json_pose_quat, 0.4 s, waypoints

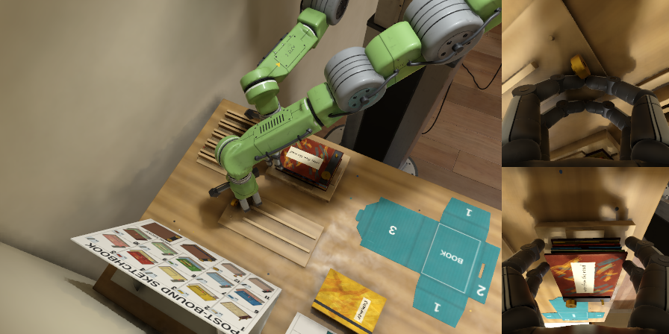R 363 -105 52, -5 24 -97, -98 -22 0, 105, tips 18 -61 147, 18 60 147, -18 62 147, -18 -62 147. L 536 -108 -2, 0 0 -100, -38 -92 0, 1, tips 18 8 130, 18 -9 131, -18 -7 131, -18 8 131. Base. Camera 779 252 1014, -28 -36 -89, -66 75 -9
{"right": {"position": [0.363, -0.105, 0.052], "rotation": [0.077, -0.775, 0.620, 0.097], "gripper": 0.105, "thumb": [0.018, -0.061, 0.147], "index": [0.018, 0.060, 0.147], "middle": [-0.018, 0.062, 0.147], "ring": [-0.018, -0.062, 0.147]}, "left": {"position": [0.536, -0.108, -0.002], "rotation": [0.000, 0.981, -0.195, 0.002], "gripper": 0.001, "thumb": [0.018, 0.008, 0.130], "index": [0.018, -0.009, 0.131], "middle": [-0.018, -0.007, 0.131], "ring": [-0.018, 0.008, 0.131]}, "base": [0.000, 0.000, 0.000]}

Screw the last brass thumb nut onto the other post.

{"right": {"position": [0.363, -0.105, 0.054], "rotation": [0.077, -0.774, 0.621, 0.095], "gripper": 0.120, "thumb": [0.018, -0.068, 0.147], "index": [0.018, 0.068, 0.147], "middle": [-0.018, 0.069, 0.147], "ring": [-0.018, -0.069, 0.147]}, "left": {"position": [0.532, -0.106, -0.005], "rotation": [-0.001, 0.982, -0.190, -0.002], "gripper": 0.014, "thumb": [0.018, 0.015, 0.131], "index": [0.018, -0.015, 0.131], "middle": [-0.018, -0.015, 0.131], "ring": [-0.018, 0.015, 0.131]}}
